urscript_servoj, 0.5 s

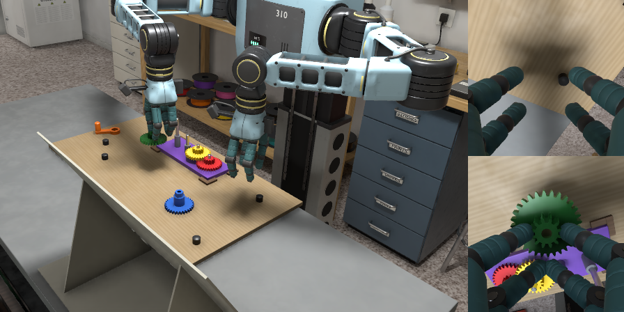R joints 94 24 -96 99 -88 85 5, 442 -35 106, 1 0 -100, -34 -94 -1, 20, tips 19 -18 130, 19 19 130, -19 5 130, -19 -5 130. L joints 91 62 -93 123 -91 88 -94, 400 213 106, 0 0 -100, -91 -42 0, 37, tips 19 27 131, 19 -27 131, -19 -26 131, -19 26 131. Torso joints 729. Base. Camera 1020 806 608, -61 -62 -49, -73 68 4
servoj([1.6355, 0.4192, -1.6704, 1.7352, -1.5377, 1.4826, 0.0858]) # right
rq_move(208) # right
set_thumb([0.019, -0.018, 0.130]) # right
set_index([0.019, 0.019, 0.130]) # right
set_middle([-0.019, 0.005, 0.130]) # right
set_ring([-0.019, -0.005, 0.130]) # right
servoj([1.5865, 1.0794, -1.6210, 2.1402, -1.5845, 1.5347, -1.6443]) # left
rq_move(170) # left
set_thumb([0.019, 0.027, 0.131]) # left
set_index([0.019, -0.027, 0.131]) # left
set_middle([-0.019, -0.026, 0.131]) # left
set_ring([-0.019, 0.026, 0.131]) # left
set_torso([0.729])
set_base([0.000, 0.000, 0.0000])

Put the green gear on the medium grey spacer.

servoj([1.6593, 0.4445, -1.6867, 2.0436, -1.5320, 1.4609, 0.4130]) # right
rq_move(243) # right
set_thumb([0.019, -0.006, 0.126]) # right
set_index([0.019, 0.000, 0.123]) # right
set_middle([-0.019, -0.011, 0.121]) # right
set_ring([-0.019, 0.011, 0.121]) # right
servoj([1.5870, 1.0775, -1.6209, 2.1381, -1.5845, 1.5357, -1.6446]) # left
rq_move(171) # left
set_thumb([0.019, 0.026, 0.131]) # left
set_index([0.019, -0.026, 0.131]) # left
set_middle([-0.019, -0.027, 0.132]) # left
set_base([0.000, 0.000, 0.0001])
